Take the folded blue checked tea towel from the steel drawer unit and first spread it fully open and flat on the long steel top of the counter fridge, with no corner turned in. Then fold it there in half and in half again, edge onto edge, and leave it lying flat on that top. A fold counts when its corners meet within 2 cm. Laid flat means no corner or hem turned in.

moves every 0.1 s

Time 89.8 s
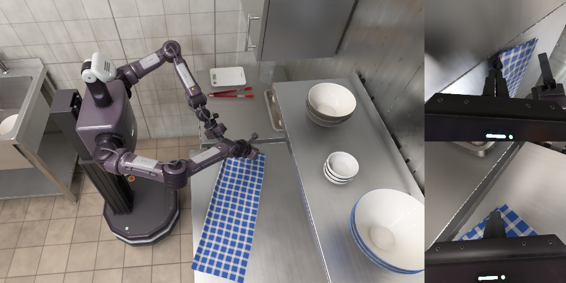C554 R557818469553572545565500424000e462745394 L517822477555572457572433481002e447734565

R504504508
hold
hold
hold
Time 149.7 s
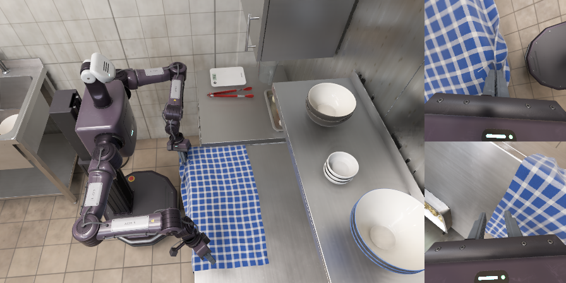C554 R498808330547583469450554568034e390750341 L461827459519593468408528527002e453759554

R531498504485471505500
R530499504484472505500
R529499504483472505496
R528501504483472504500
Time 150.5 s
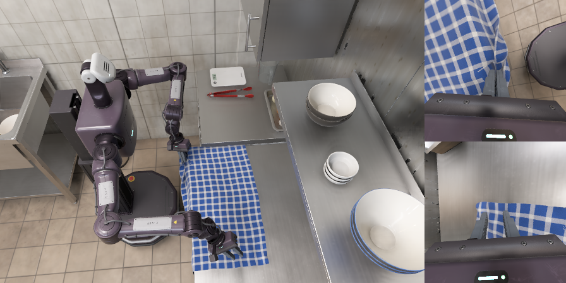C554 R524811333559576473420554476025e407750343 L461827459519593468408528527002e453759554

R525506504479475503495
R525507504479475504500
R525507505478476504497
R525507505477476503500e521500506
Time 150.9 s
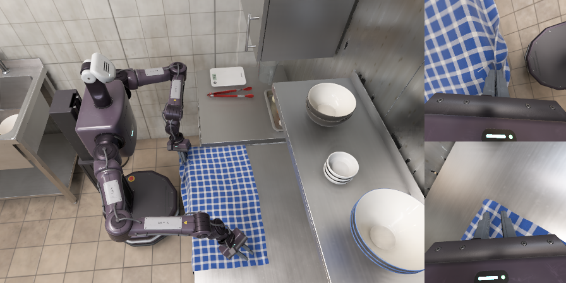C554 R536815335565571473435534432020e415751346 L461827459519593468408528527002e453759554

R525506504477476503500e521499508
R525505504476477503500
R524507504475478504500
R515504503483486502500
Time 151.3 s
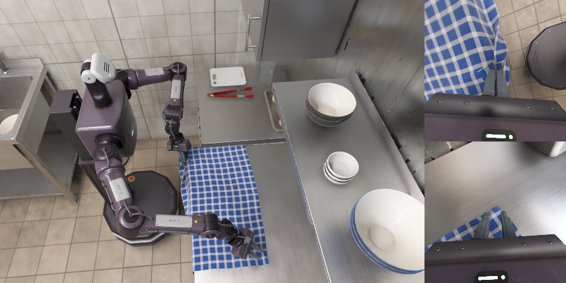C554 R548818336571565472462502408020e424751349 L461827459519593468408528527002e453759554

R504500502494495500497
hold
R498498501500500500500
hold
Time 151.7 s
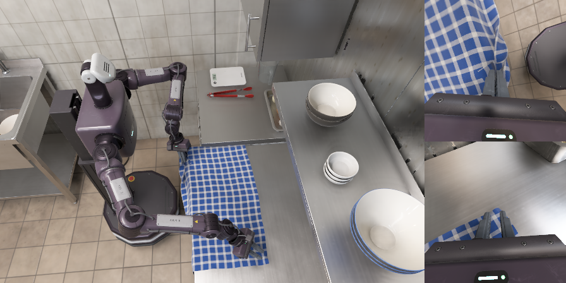C554 R548818336571564472463500407017e425751350 L461827458519593468408528527002e453759554

hold
hold
hold
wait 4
R498499500
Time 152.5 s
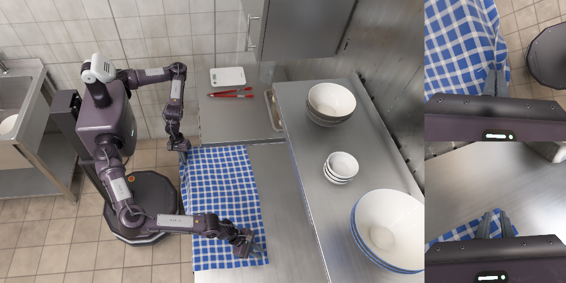C554 R548818336571564472463500407017e425751350 L461827459519593468408528527002e453759554

hold
R499499501
hold
R497499509500498501510
R492499529502495503500
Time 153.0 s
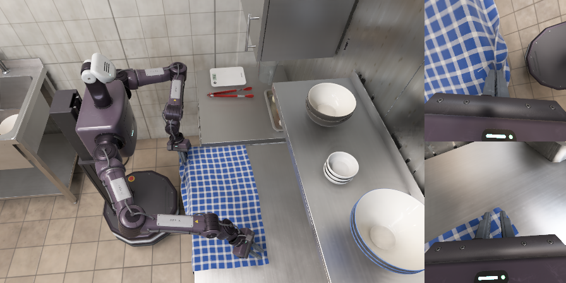C554 R548819337571565473464500407017e425751350 L461827458519593468408528527002e453759554

R488499545503493505520
R487500550503492505500
R487501550503492506509
R488501550502492506500
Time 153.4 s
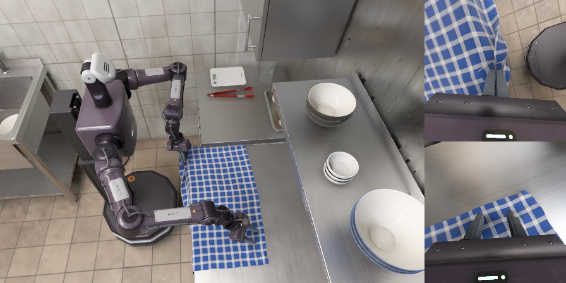C554 R542819358568571484475502403047e424751349 L461827459519593468408528527002e453759554

R488500551502491506509e510495504
R487501550501491506500
R488500550500492505510
R488501550500492505500
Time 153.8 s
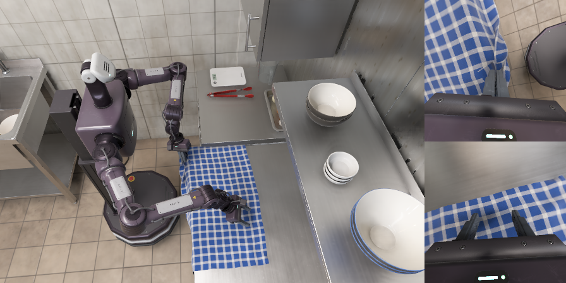C554 R538820378564576493487501401063e427749351 L461827459519593468408528527002e453759554

R488502548500492505504
R490506542499494504500
R493509536499496503500
R496512528e517500511
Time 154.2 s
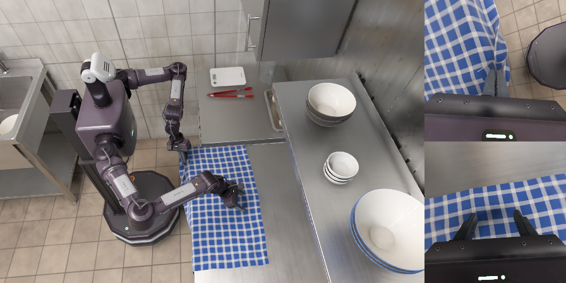C554 R533823399559581498498500400070e434750355 L461827459519593468408528527002e453759554

R498512519
R501510509
R506507502
R515503499
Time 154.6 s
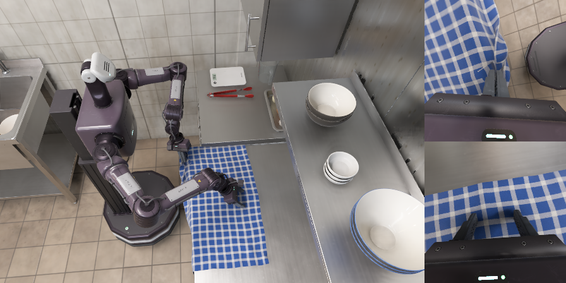C554 R534827404559581499498500400070e438750358 L461827459519593468408528527002e453759554

R523501498
R526500498
R526500498
R526500498
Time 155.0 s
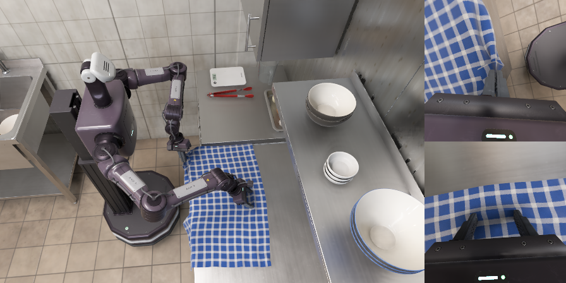C554 R546827403559581499498500400070e444751364 L461827459519593468408528527002e453759554

R522500498
R511500499
hold
R499500500
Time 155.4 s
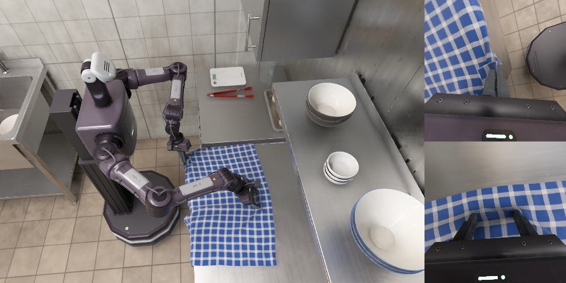C554 R552827402559581499498500400070e447751367 L461827459519593468408528527002e453759554

hold
hold
hold
hold
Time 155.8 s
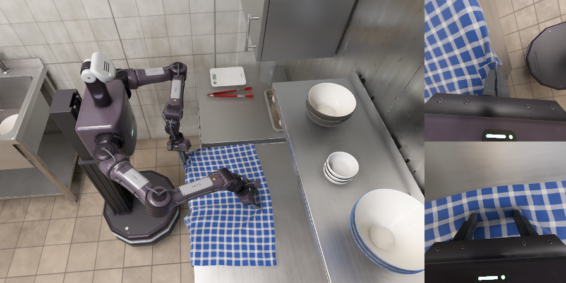C554 R552827402559581499498500400070e447751367 L461827459519593468408528527002e453759554

hold
hold
hold
hold
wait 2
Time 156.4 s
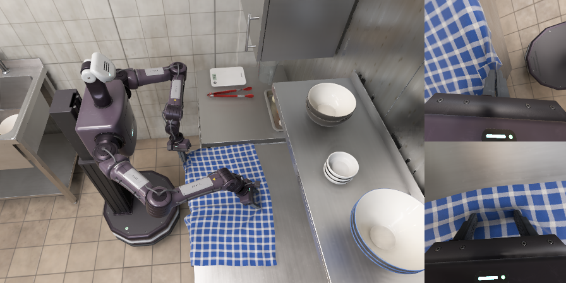C554 R552827402559581499498500400070e447751367 L461827459519593468408528527002e453759554

L489500507e499495506
L480501513500500500510e497490509
L478501513500500500504e497494510
L482502512500500500512e496499508
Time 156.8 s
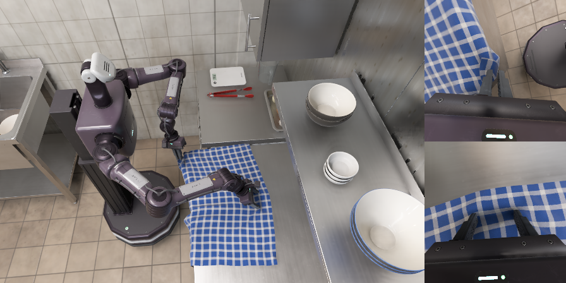C554 R552827402559581499498500400070e447751367 L454827463519593468408529527010e452756557

L489501507e498500506
L496500502500500500514
hold
hold
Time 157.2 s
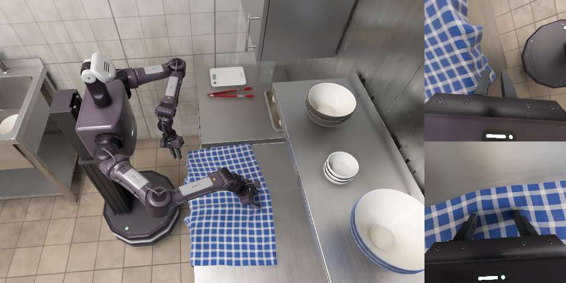C554 R552827402559581499498500400069e447752367 L452828464519593468408529527026e452756558

hold
L499498501500500500509
R499498501 L499495501
R499495500 L499488501
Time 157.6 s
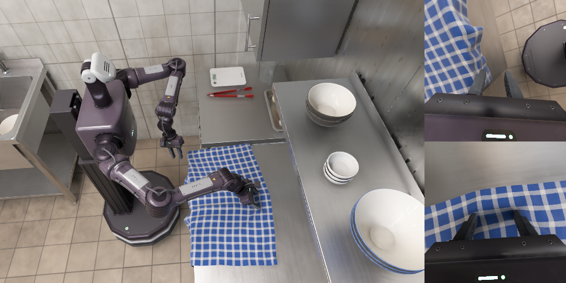C554 R552827402559581499498500400070e447751367 L452826464519593468408528527035e452755558

R499487500 L499472501499500500500e501473502
R498480498500501499500 L501459500498498501504e498456504
R494482492500503499500 L510464500496492501500e495469509
R491488484499506499500e495495494 L522477501494487502505
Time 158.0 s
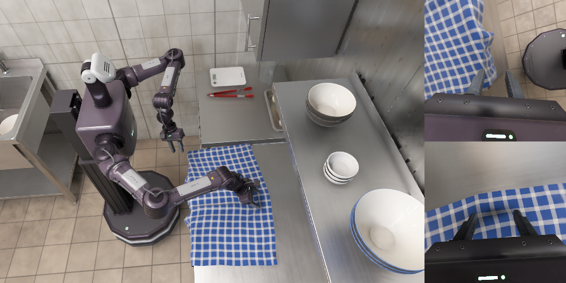C554 R550821399559580497495500400070e446749365 L455812464521591465406528518044e451742560

R490492477499509499500e494495492 L534489501491482503500
R488495473499510499500 L542496501489478503506
R487498472499510499500 L544500502489476502500
R486497471500510498500 L543499501489476502505
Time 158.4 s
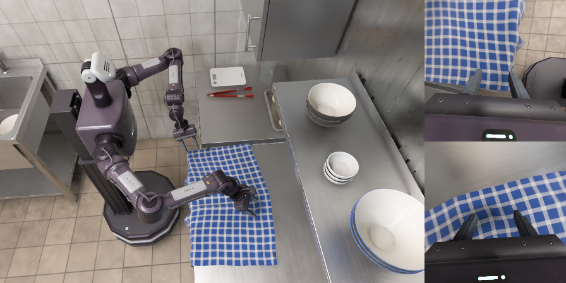C554 R546819387560579487479499402070e441748360 L474810464530587460405524481055e448745566

R486496471500511498500 L542499501488476502500
R486496471499511498500 L543499501489476502505
R487496472499510498500 L544499502489476502500
R487497472499510498500 L543499501489476501505
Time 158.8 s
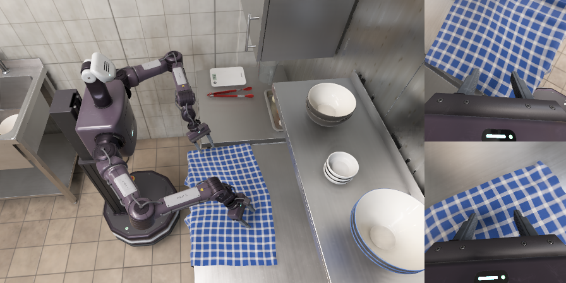C554 R540818374559577476464499407070e434748355 L494810464542581458418514444065e448750566

R487497472499510498500 L543499501489476501500
R487497472499509498500 L543500501490477501505
R487499473499508498500 L541504502492479500500
R489502474499507498500 L538508501493483500500
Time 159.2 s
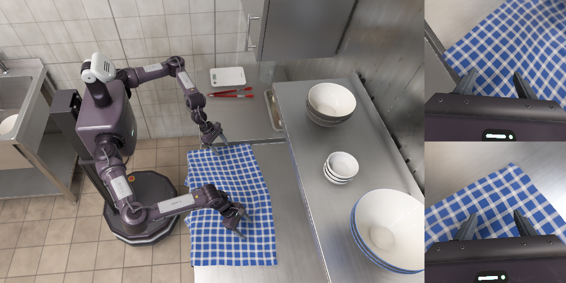C554 R535818361558575468452500413070e428749351 L514812465554576464441503419070e450755562

R491505476500505499500 L535513502495489500500
R493507478500502499500 L532518503497494499500
R494509479499501499500 L530522503
R495510481 L526522503
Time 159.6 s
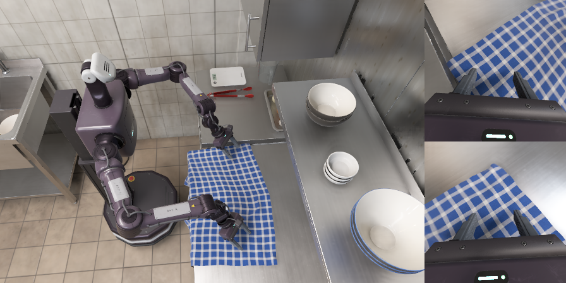C554 R532822351557574465448500414070e423750349 L529820466557575466449500414070e452759556

R497506489500500500500 L515513501
hold
L498499501
L498499501
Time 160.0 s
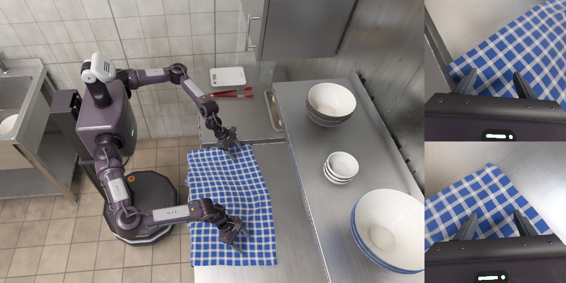C554 R532823349557574465448500414070e422751348 L531823466557574465448500414070e453761555

R499499501 L498500500
R499504502 L491505498
R499508502 L484510497
R500509501 L489511498
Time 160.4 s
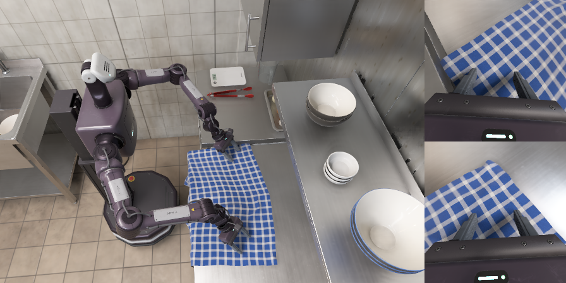C554 R532826349557574465448500414070e423751349 L527826465557574465448500415070e452762555

R503507500e510498504 L500508500
R512504496e515499509 L513504500501502501500
R520500492500499501500 L522502500502503502500
R522501491 L527502499501503502500
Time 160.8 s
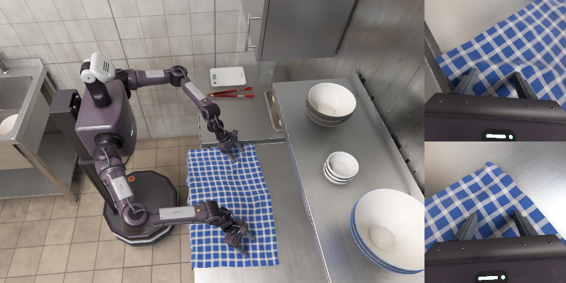C554 R538827346557575466449500414070e428751351 L534827464555576465446500416070e453762552

R522500490500499501500 L527502500501503501500
R522500491500498500500 L527502500500504500500
R522500491 L527502500500504500500
R522500490499499500500 L527502500500503500500
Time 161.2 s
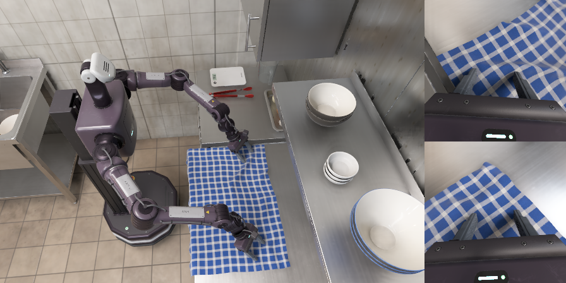C554 R549827342558575467451500413070e435752356 L547827463553576462441500419070e456761543

R522500490499498500500 L527503500500503500500
R522500490500498499500 L527503500499504499500
R520500491 L524503500499503499500
R512500496 L514502501500502499500
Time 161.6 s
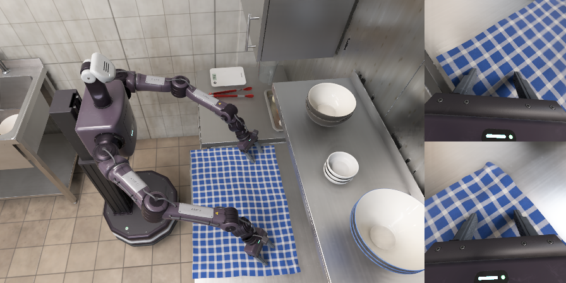C554 R558827338559574468453500412070e444754364 L558827462552575458437500422070e457760530

hold
hold
R498500500
hold
R498498500 L498500503
